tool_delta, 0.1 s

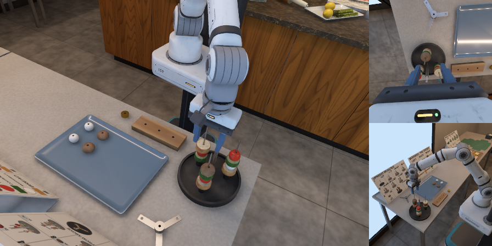R 107 479 429, 0 100 0, -88 0 48, 51. Base. Camera 708, 7 70 71, 99 -10 0

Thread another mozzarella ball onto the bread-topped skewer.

R506549496500500500497 B500500500
